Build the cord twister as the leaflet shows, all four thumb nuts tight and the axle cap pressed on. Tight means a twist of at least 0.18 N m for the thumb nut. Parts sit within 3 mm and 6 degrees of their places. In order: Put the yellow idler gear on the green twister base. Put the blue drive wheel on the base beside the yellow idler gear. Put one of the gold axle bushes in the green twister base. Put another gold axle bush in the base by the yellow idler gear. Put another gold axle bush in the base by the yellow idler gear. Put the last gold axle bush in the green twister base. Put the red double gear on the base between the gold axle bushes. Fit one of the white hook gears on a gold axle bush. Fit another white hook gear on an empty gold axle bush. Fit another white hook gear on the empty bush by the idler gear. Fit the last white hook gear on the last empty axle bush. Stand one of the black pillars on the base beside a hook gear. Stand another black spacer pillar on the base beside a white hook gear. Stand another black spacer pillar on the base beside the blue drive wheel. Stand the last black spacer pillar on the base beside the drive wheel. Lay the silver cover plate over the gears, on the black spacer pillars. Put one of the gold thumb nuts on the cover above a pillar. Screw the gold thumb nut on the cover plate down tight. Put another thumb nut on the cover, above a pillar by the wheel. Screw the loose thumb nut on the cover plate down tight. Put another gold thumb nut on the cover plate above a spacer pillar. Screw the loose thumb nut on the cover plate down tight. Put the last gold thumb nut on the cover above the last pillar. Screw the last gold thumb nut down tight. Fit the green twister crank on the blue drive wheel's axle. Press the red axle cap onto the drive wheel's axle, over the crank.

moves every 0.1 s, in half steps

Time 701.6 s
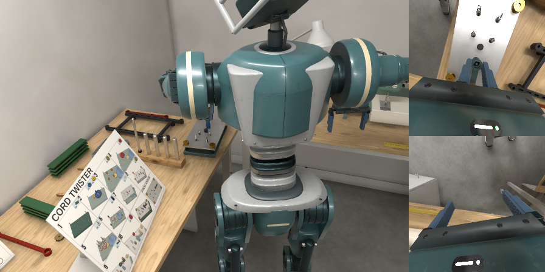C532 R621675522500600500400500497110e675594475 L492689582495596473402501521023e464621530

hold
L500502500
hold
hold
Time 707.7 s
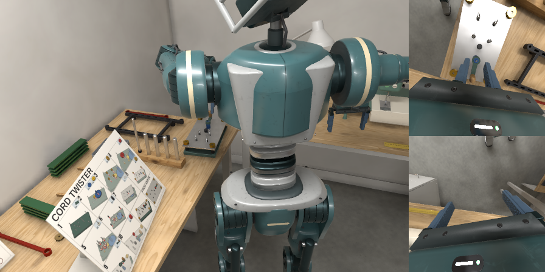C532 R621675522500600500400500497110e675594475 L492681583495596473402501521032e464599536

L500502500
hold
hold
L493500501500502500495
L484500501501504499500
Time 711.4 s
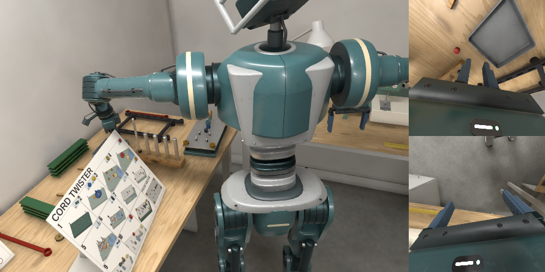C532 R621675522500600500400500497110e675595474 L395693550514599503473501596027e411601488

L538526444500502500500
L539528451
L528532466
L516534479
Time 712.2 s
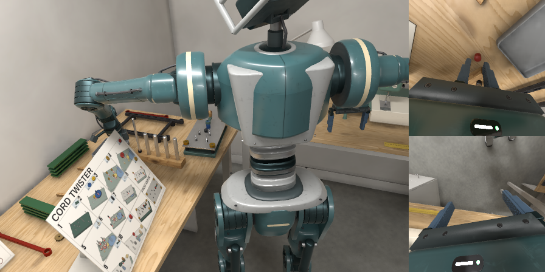C532 R621675522500600500400500497110e675595474 L404704538514599503474501596027e409602480

hold
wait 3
L500502500
L500506500e502498509
L500510500
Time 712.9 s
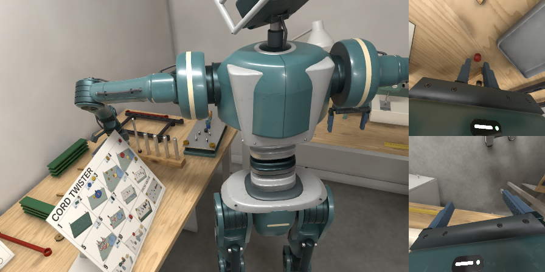C532 R621675522500600500400500497110e675594475 L404704538514599503474501596027e409602481

L500512503
L500512500
L499510501
L500510500
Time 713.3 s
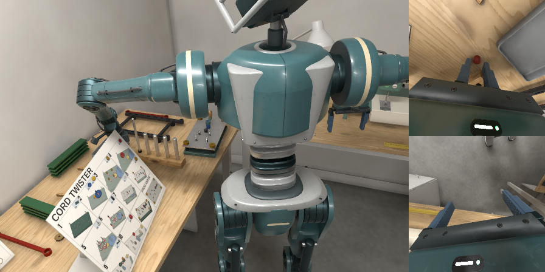C532 R621675522500600500400500497110e675594475 L403707538514599503474501596027e410603483

L500512500
L499512501
L500510503
L501510501
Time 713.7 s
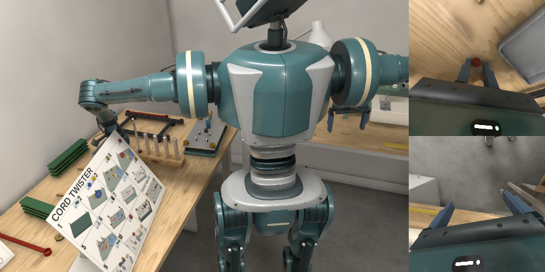C532 R621675522500600500400500497110e675594475 L403709539514599503474501596027e410604484

L500510500
L499506499
hold
L500500500
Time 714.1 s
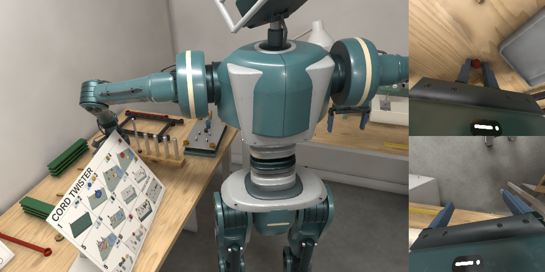C532 R621675522500600500400500497110e675594475 L403711539514599503474501596027e411605485

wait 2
L500500500500498500493
hold
L500500500500500500493
L500500500500500500493
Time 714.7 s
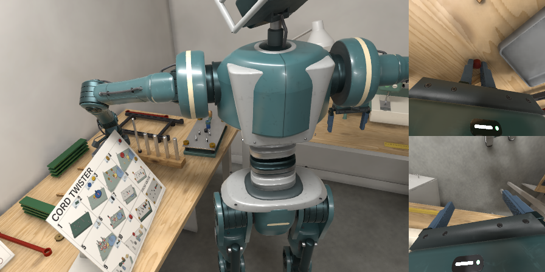C532 R621675522500600500400500497110e675594475 L403711539514599503473501596018e411605485

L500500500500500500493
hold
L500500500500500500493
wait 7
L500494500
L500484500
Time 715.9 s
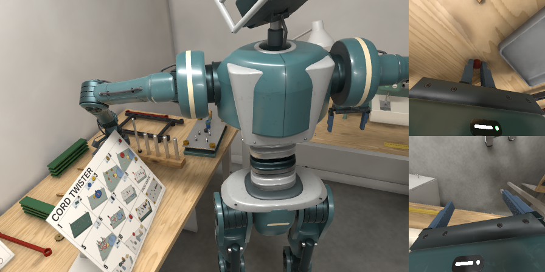C532 R621675522500600500400500497110e675594475 L403710539514599503473501596017e411605484

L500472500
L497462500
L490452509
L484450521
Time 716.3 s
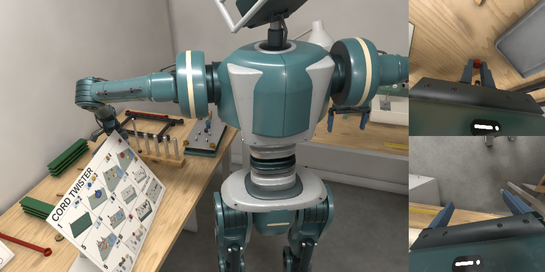C532 R621675522500600500400500497110e675594475 L402702539514599503473501596018e409601481

L473454536
L466464545
L467472555
L475476558500498500500e520506555
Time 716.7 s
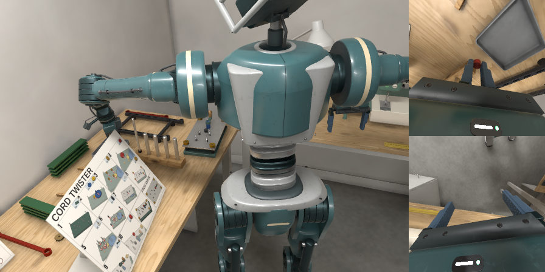C532 R621675522500600500400500497110e675594475 L396694549515599503473501596017e411602487

L495478562501494501500e522502553
L516478564501490501500e522502548
L531482564500488500500e524502543
L537484561500488500500e522502542
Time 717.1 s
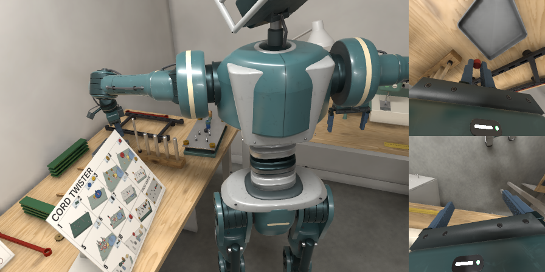C532 R621675522500600500400500497110e675594475 L398689563514599504466501594017e416602498

L540484558500488500500e522500539
L540482555500486500500e525498539
L540482555500486500500
L539482554501488501500
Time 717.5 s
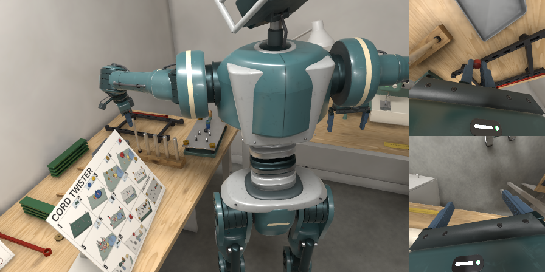C532 R621674522500600500400500497110e675594475 L407685575514599505457501590017e422602507

L539484557501488501500
L540484555500488500500
L547486549500488500500
L555488542500486500500
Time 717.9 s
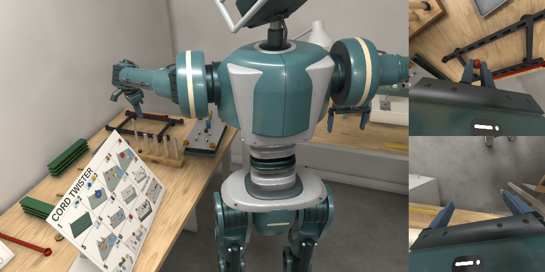C532 R621675522500600500400500497110e675594475 L416682587513599507449501586017e429603515

L563492524500488500500
L568496506500490500500e490476495
L568496494501490499500e484472488
L571498489499490499500
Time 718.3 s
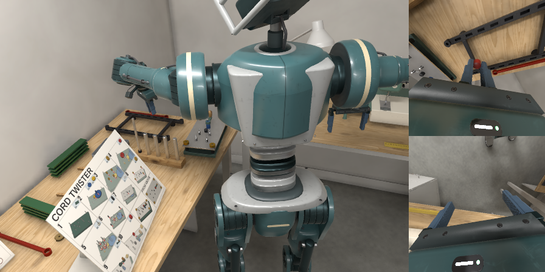C532 R621675522500600500400500497110e675595474 L431680590512599508442500581017e429599516

L571498492500490500500
L571500492500490500500
L573498490500490500500
L573500490499490499500e508486509
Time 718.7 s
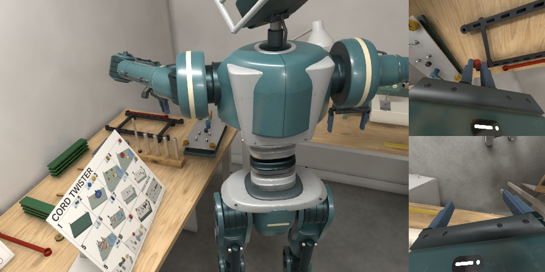C532 R621675522500600500400500497110e675594475 L447680588511599509435500576017e428596515

L573500490500490497500e509486510
L571498492500492500500e512488513
L571500492500492500500e515490513
L571498492500490500500e518492516
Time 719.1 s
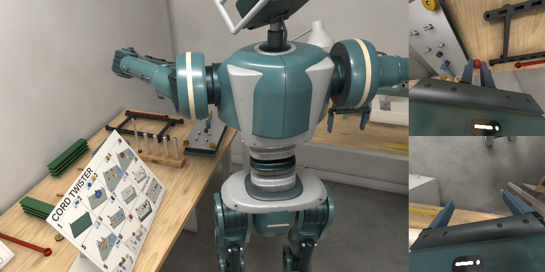C532 R621675522500600500400500497110e675594475 L461680586511599510431500572017e431593518

L570498493499490499500e522492521
L568502492499490499500
L565500494500492500500
L558498495500492500500
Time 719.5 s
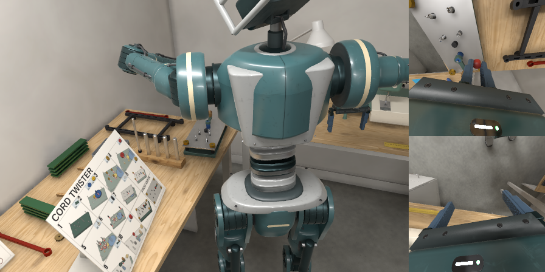C532 R621675522500600500400500497110e675595474 L478680584510599511425501566017e436592523

L553502495500492500500
L548504496500494500500
L540508496500496500500
L531512496500496500500
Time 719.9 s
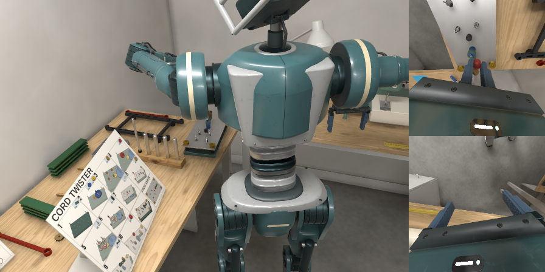C532 R621675522500600500400500497110e675595474 L489681583509599511422501562017e441592526

L521516497e515500511
L511518498
L504514499
L501510499
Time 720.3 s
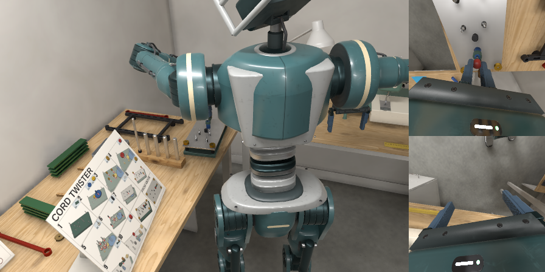C532 R621675522500600500400500497110e675595474 L492684583509599511421501561017e444593528

L500506500
hold
hold
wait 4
L500502500
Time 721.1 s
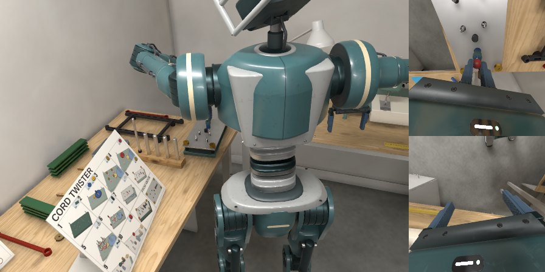C532 R621675522500600500400500497110e675595474 L492685583509599511421501561017e444594528

L500506500500498500500
L500508500
L500510500
L500510500
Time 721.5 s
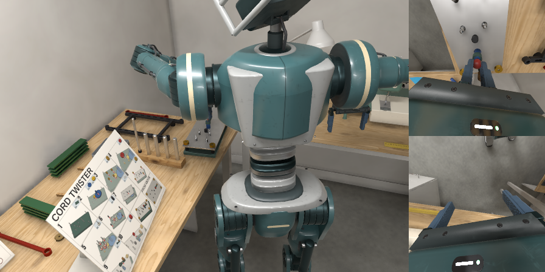C532 R621675522500600500400500497110e675595474 L492686583509599511421501561017e444595528

L500508500
L500506500
L500504500
L500504500
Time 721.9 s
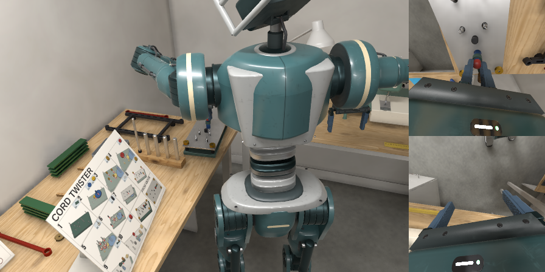C532 R621675522500600500400500497110e675595474 L492688583509599511421501561017e444596528

L500504500
L500504500
L500504500
L500504500
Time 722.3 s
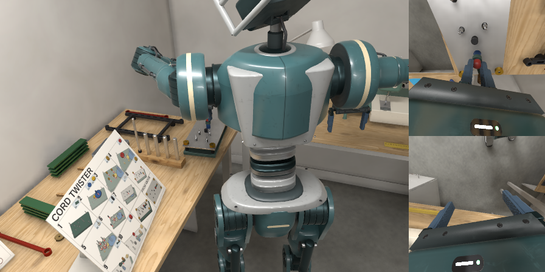C532 R621675522500600500400500497110e675595474 L492689583509599511421501561017e445596528

L501504499
L501504499
L500506500
L501506501
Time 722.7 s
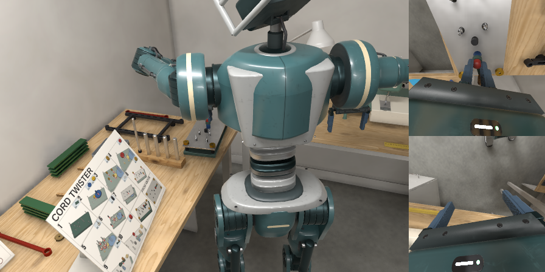C532 R621675522500600500400500497110e675595474 L492690583509599511421501561017e445597528

L501506501
L500500500
hold
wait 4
L500504500
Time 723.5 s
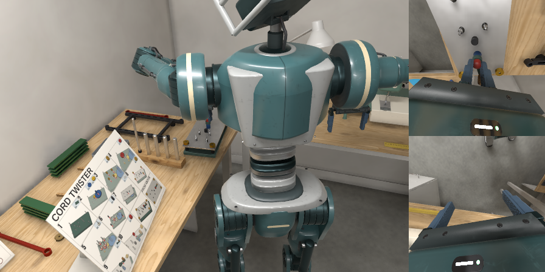C532 R621675522500600500400500497110e675595474 L492690583509599511421501561017e445597528

L500510500
L500514500
L500520500
L500524500
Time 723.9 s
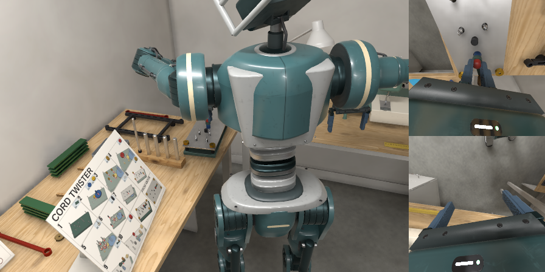C532 R621674522500600500400500497110e675595474 L492690582509599512421500561017e445597528

L501524501
L500526500
L500526500
L500526500
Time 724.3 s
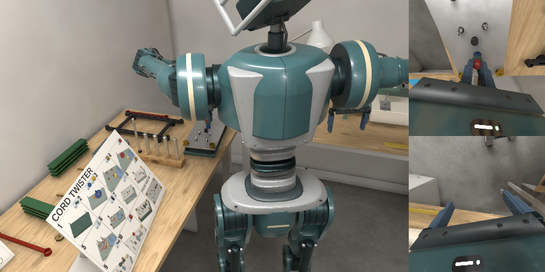C532 R621675522500600500400500497110e675595474 L492691583509599512421500561017e445598528

hold
L500526500
L500528500
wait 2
L500528500
hold
L500530500
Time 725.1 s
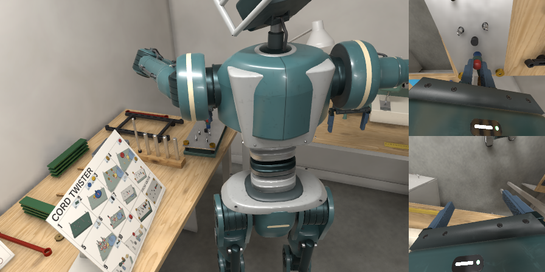C532 R621674521500600500400500497110e675595474 L492691583509599512421500561017e445598529

hold
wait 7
L500514500
L499522499
L500524497
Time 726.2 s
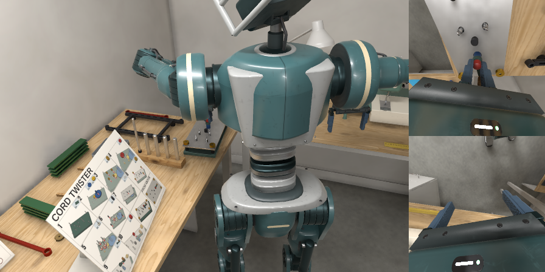C532 R621674522500600500400500497110e675595474 L492691583509599512421500561017e445598528

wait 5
L500522497
L500518497
hold
L500514497
L500512497
L500510497
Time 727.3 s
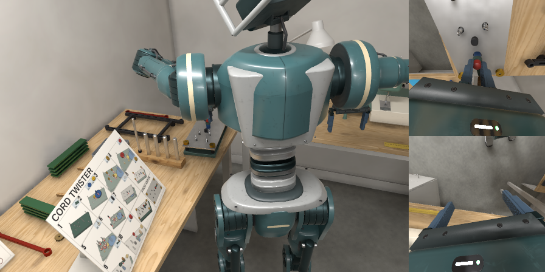C532 R621675522500600500400500497110e675595474 L492691583509599512421500561017e445598528

L499508499
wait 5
L500506497
hold
L499504496
L499502496
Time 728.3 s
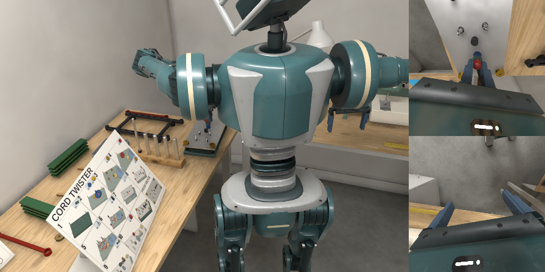C532 R621675522500600500400500497110e675595474 L492691583509599512421500561017e445598528

L500500497
L500498497
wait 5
L500500500500500500500
hold
hold
hold
L500500500500500500533
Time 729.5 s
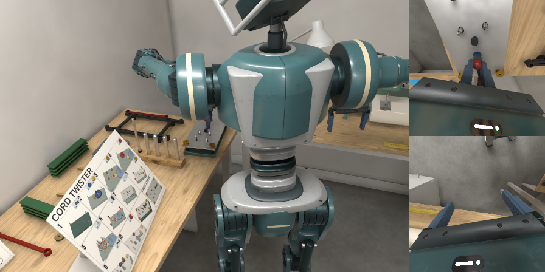C532 R621675522500600500400500497110e675595474 L492691583509599512421500561017e445598528

hold
hold
hold
hold
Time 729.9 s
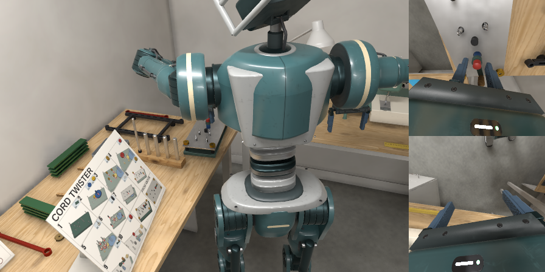C532 R621675522500600500400500497110e675595474 L492691583509599512421500561044e445598528

hold
hold
hold
L500496500
L500490500
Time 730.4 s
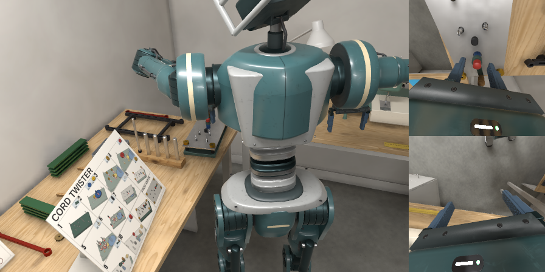C532 R621675522500600500400500497110e675595474 L492690583509599512421500561050e445598528

L500482500
L499470499
L500456497
L500446497
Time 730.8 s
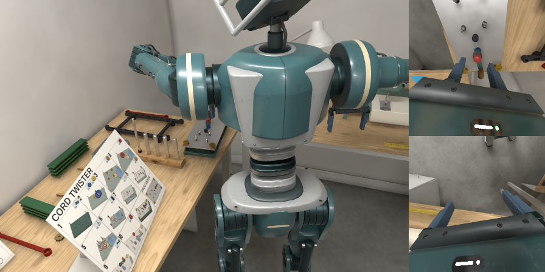C532 R621675522500600500400500497110e675595474 L492683582509599512421500561050e443595527

L503440492497498500500
L508440485497492500500e490460493
L514442477499488501500
L520448468497486503500
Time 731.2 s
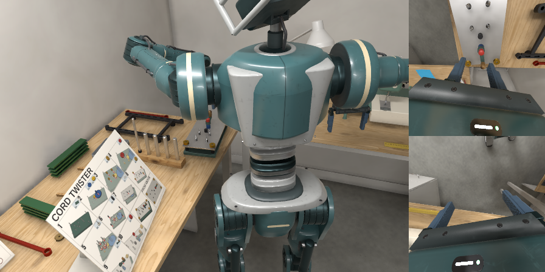C532 R621675522500600500400500497110e675595474 L494670578508599511417500555050e440586525

L524452464496482501500
L526456463496480501500
L523460463496482501500
L521466467496486501500
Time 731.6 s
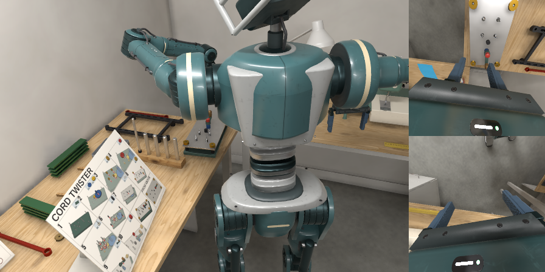C532 R621675522500600500400500497110e675595474 L499660570506599509410501543050e440580524

L517474477497490500500
L512482484499492501500
L506490492e506486500
hold
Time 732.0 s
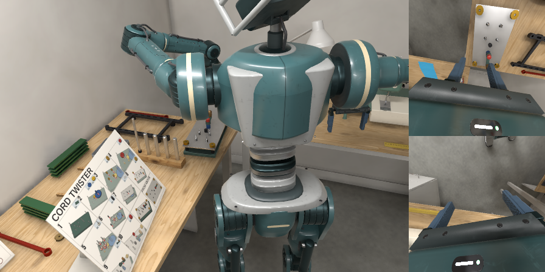C532 R621675522500600500400500497110e675595474 L502657567504600509408500539050e440577524

hold
L500498500499500499500
hold
hold
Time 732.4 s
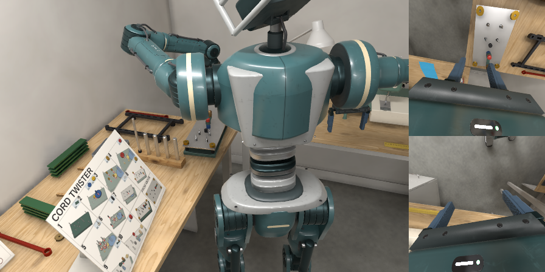C532 R621675522500600500400500497110e675595474 L502656567505600508408501539050e440577524

hold
hold
hold
hold
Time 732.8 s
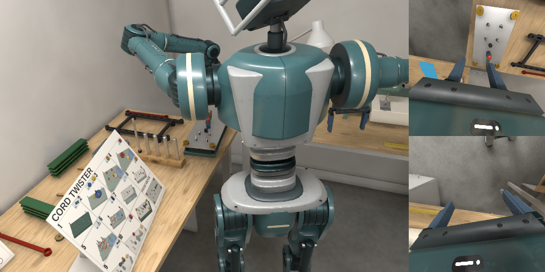C532 R621675522500600500400500497110e675595474 L502656567505600508408501539050e440577524

hold
hold
hold
hold
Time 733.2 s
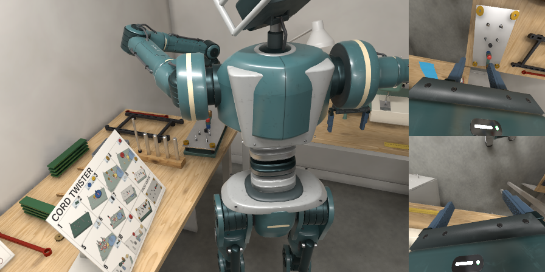C532 R621675522500600500400500497110e675595474 L502656567505600508408501539050e440577524

done
